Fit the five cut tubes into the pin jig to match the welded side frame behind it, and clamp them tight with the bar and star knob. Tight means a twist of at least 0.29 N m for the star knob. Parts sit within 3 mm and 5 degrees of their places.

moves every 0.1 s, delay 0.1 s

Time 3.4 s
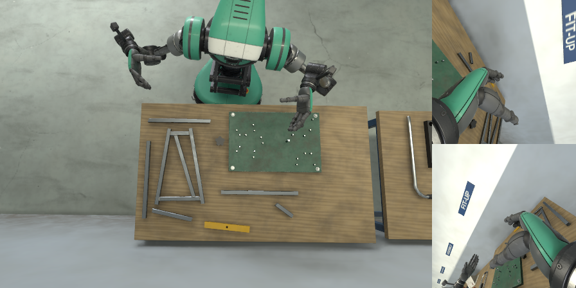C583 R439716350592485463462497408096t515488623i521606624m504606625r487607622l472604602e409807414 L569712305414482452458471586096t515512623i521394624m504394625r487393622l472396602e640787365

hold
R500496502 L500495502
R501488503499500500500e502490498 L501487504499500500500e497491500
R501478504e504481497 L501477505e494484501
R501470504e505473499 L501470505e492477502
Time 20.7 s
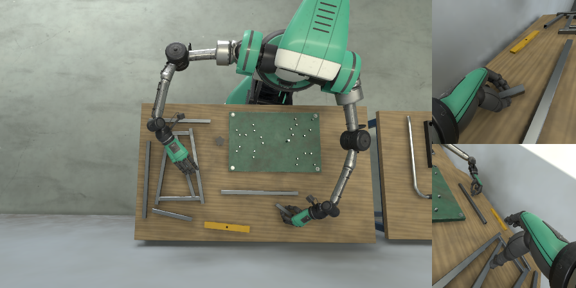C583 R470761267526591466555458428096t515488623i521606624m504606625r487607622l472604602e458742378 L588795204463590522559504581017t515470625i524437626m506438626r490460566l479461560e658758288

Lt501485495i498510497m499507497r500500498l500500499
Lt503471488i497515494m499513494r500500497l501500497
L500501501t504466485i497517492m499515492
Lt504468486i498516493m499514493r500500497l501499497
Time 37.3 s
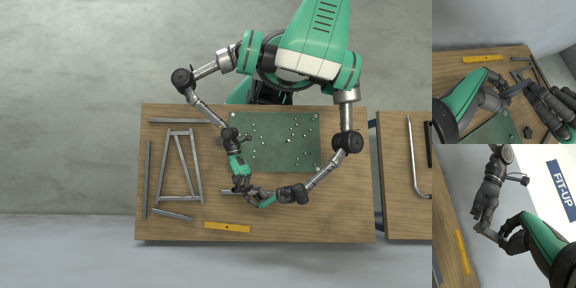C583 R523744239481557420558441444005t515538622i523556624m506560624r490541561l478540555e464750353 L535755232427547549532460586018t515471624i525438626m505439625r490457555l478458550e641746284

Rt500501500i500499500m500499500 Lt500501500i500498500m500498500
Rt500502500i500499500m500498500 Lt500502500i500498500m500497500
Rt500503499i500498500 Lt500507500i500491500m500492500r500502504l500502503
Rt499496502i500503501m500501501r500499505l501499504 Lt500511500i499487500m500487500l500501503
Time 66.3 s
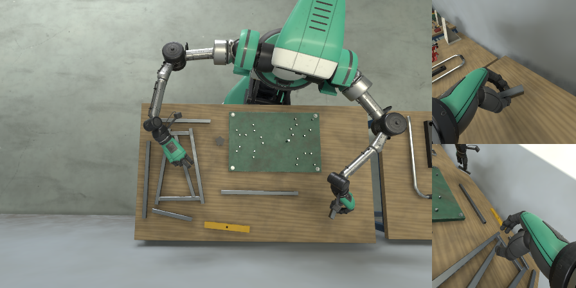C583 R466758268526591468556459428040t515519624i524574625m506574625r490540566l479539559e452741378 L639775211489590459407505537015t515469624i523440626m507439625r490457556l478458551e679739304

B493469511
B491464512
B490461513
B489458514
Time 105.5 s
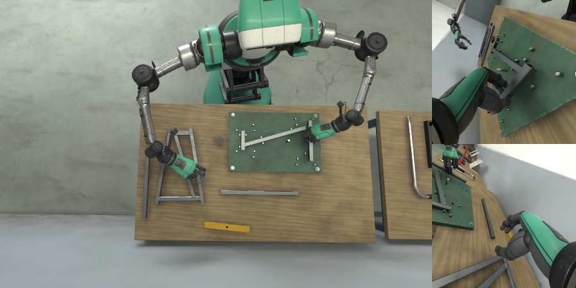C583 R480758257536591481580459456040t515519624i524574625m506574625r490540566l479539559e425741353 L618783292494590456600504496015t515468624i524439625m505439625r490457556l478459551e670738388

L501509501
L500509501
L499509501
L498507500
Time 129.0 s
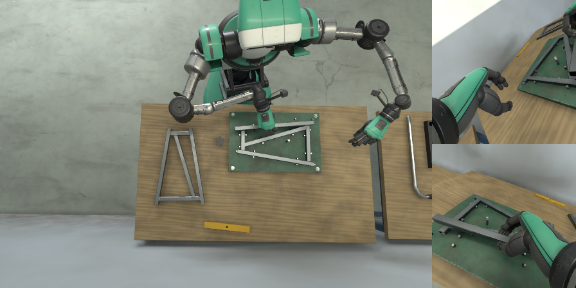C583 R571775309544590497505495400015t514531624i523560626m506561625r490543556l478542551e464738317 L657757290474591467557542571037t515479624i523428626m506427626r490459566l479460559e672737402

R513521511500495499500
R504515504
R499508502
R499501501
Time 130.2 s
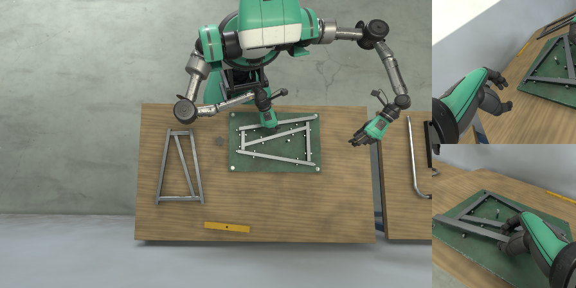C583 R575783312547588501510496401015t514531624i523560626m506561625r490543556l478542551e468743316 L657758290474591467557542571037t515479624i523428626m506427626r490459566l479460559e672737402

hold
hold
hold
hold
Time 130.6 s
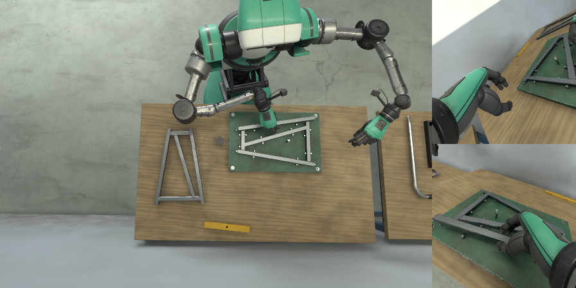C583 R575783312547588500509495401015t514531624i523560626m506561625r490543556l478542551e467743316 L657758290474591468557542571037t515479624i523428626m506427626r490459566l479460559e672737402

R500501500500500499500
R500504501499500498500
R500508501
R500508501
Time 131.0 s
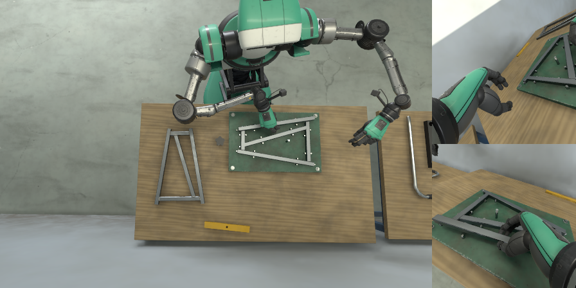C583 R575784312549587500509494401015t514531624i523561626m506561625r490543556l478542551e467744316 L657758290474591467557542571037t515479624i523428626m506427626r490459566l479460559e672737402

R500508499
R500508499
R499507498
R499506499
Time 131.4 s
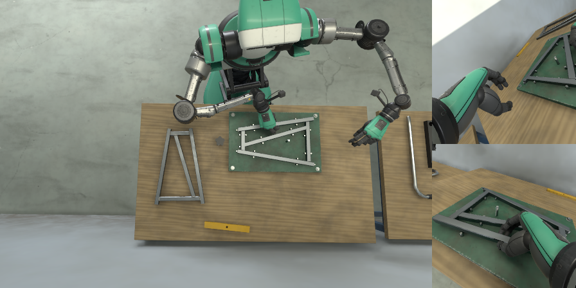C583 R575788312549587500509494401015t514531624i523560626m506561625r490543556l478542551e467746316 L657758290474591467557542571037t515479624i523428626m506427626r490459566l479460559e672737402

R500505499e500499500
R500506500
hold
Rt503523492i499488496m499489495
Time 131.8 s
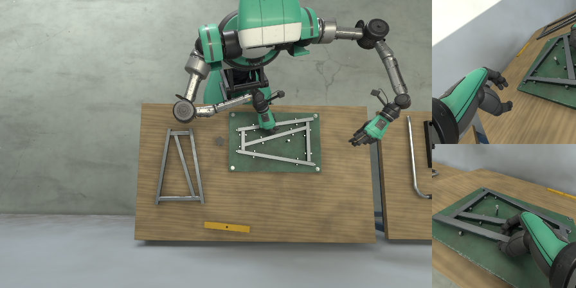C583 R575788312549587499509494401014t515531624i523560626m506561625r490543556l478542551e466746316 L657757290474591467557542571037t515479624i523428626m506427626r490459566l479460559e672737402

Rt503524492
hold
Rm500489495
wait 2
R500503500
R500500499
R499500499t502523492i498489496
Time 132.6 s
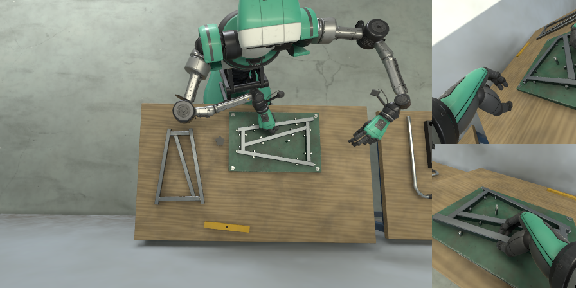C583 R574788311549587499509494401014t515531624i524560626m506560625r490543556l478542551e466746316 L657757290474591467557542571037t515479624i523428626m506427626r490459566l479460559e672737402

hold
R498498500t502522493i498490497m499491496
R499500500i498491497
R500502500t502521493
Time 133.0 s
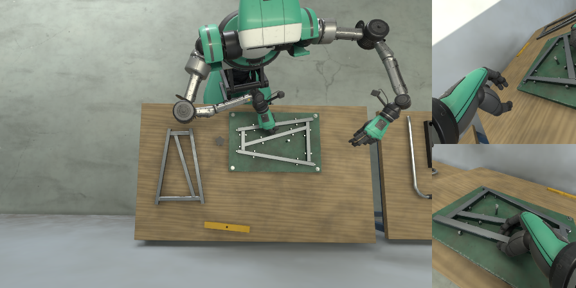C583 R574789311549587500509495401015t515530624i525560626m506560625r490543556l478542551e466746316 L657757290474591467557542571037t515479624i523428626m506427626r490459566l479460559e672737402

R500502500m500491496
R500501500t502520493
Rm500492496
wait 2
Rt502521493m499491496
Rt502522492i498490496m499490496
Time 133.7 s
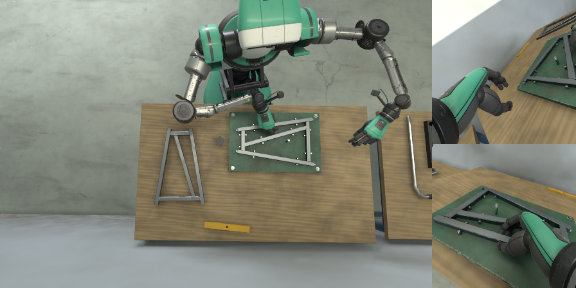C583 R574789311549587500509494401015t515531624i524560625m506561625r490543556l478542551e466747316 L657757290474591467557542571037t515479624i523428626m506427626r490459566l479460559e672737402

Rt502523492
Ri498489496
Rt503524491
Rt501512497i499494499m500495498
R500500500t500499500i499500500m500499500
Ri500501500m500501500
Rt500498500i500502500m500502500
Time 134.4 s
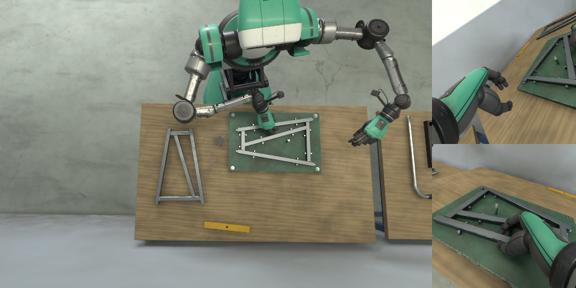C583 R574789311549587500509494401017t515529625i524562626m506561626r490543556l478542551e466747316 L657758290474591467557542571037t515479624i523428626m506427626r490459566l479460559e672737402

Rt500499500m500503500
Rt500498500i500503500m500503500
R500493500t500492500i500509500m500510500r500498504l501498502
R500481500i500509500m500512500r500499503l501497503
R496468497500500501500t500495500m500509500r500498507l500498505
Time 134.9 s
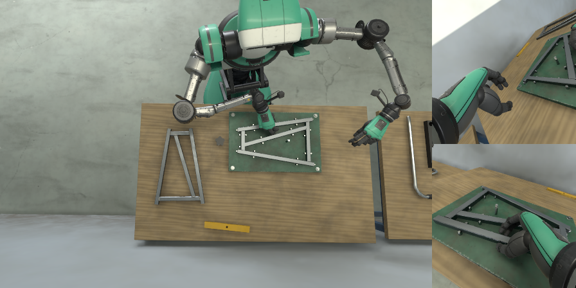C583 R574788311549587500509494401029t515524625i524568626m506568625r490542558l479541552e466746316 L657758290474591467557542571037t515479624i523428626m506427626r490459566l479460559e672737402

R487460491500501502500i500503499m500502500l500499504e488476504
R475464482500503503500r500500504e478477509
R464477474500504505500r500500502l501500502e469485514
R457489469500505506500r500500502e465493518
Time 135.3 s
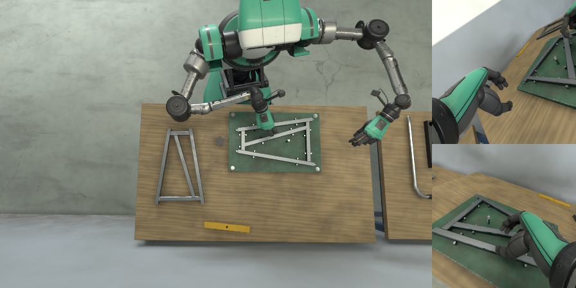C583 R567774307546589498507495400037t515521625i524572625m506573625r490541563l478539557e461739318 L657758290474591467557542571037t515479624i523428626m506427626r490459566l479460559e672737402

R454494466500505507500l500500502e465495521
R454494466500505507500r500500502l500500502e467495522
R454495467500505507500r500499501
R454497467500505507500
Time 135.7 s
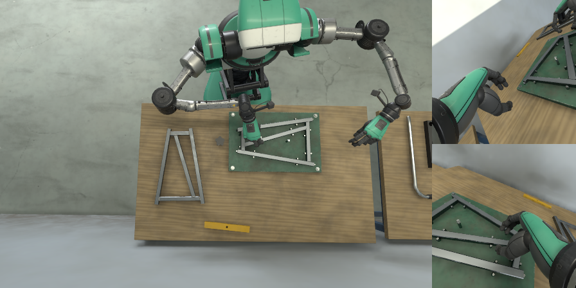C583 R546772292536593496500495400036t515521625i524572625m506573625r490541566l478539559e445736328 L657757290474591467557542571037t515479624i523428626m506427626r490459566l479460559e672737402

R454497466500506507500
R454498466500506507500
R455498467500506507500
R455499467500505506500
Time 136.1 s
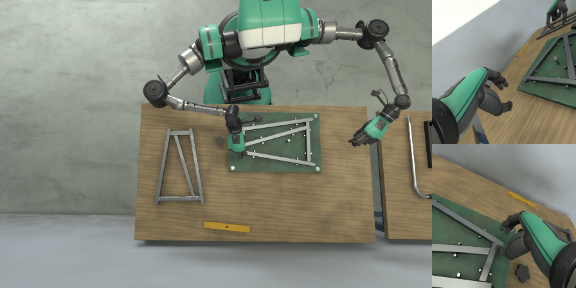C583 R528771278527596494492495400036t515521625i524572625m506573625r490540566l479539559e437737335 L657758290474591467557542571037t515479624i523428626m506427626r490459566l479460559e672737402

R454499467501505506500e490497512
R454500467501505507500
R454499467500506507500
R455501467499506507500
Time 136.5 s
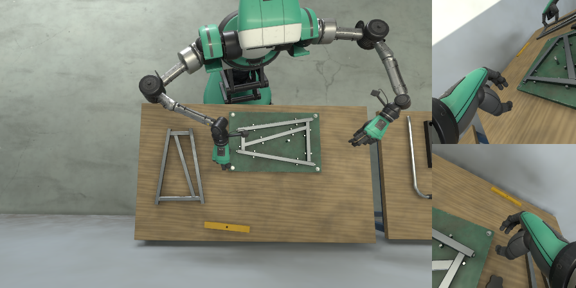C583 R511771266519598494487496401036t515521625i524572625m506573625r490540566l479539559e434736339 L657758290474591467557542571037t515479624i523428626m506427626r490459566l479460559e672737402

R454501467499506507500
R454502467500505507500
R454502466501505507500
R455503466501506507500e504497495
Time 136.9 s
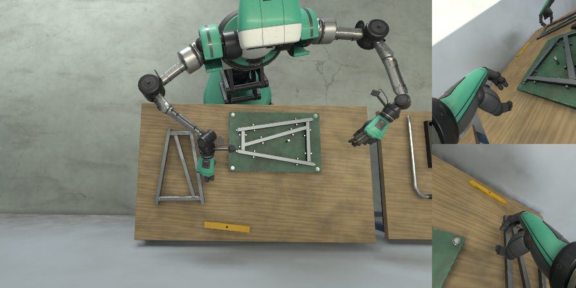C583 R492772253509599493480495402036t515521625i524572625m506573625r490540566l479539559e433737340 L657757290474591467557542571037t515479624i523428626m506427626r490459566l479460559e672737402

R455503467501506507500
R455503467501506506500
R454504467502505506500
R456504467502505506500
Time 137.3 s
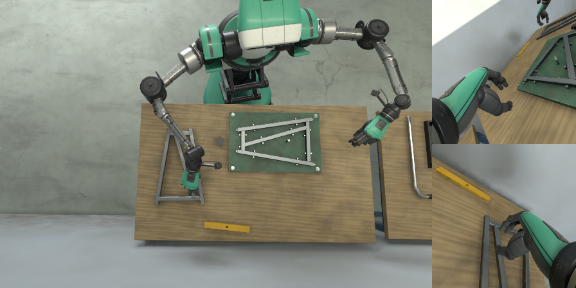C583 R474773240500600496473496404036t515521625i524572625m506573625r490540566l479539559e435736337 L657757290474591467557542571037t515479624i523428626m506427626r490459566l479460559e672737402

R459504469502505506500
R467503475502504505500
R475502481501503504500
R485501488500502503500e508496493
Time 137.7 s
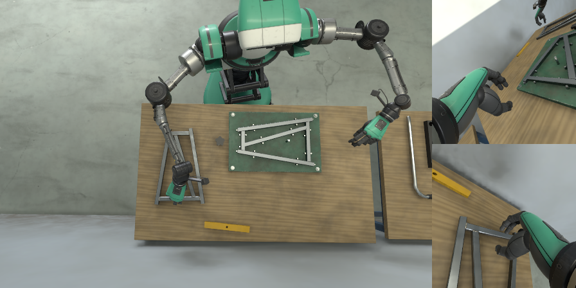C583 R458775228493600500467498405036t515521625i524572625m506573625r490540566l479539559e440737332 L657758290474591467557542571037t515479624i523428626m506427626r490459566l479460559e672737402

R493500495
hold
hold
hold
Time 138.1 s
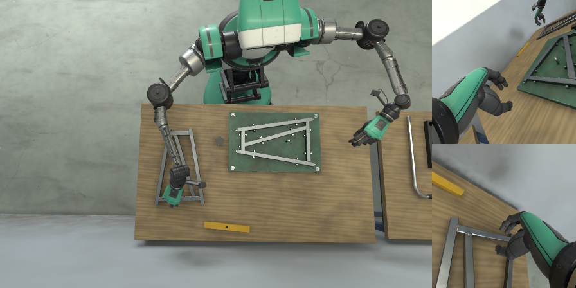C583 R455776226491600500466497406036t515521625i524572625m506573625r490540566l479539559e442736330 L657757290474591467557542571037t515479624i523428626m506427626r490459566l479460559e672737402

hold
B504501505
B511502512
B519503521
B526503528
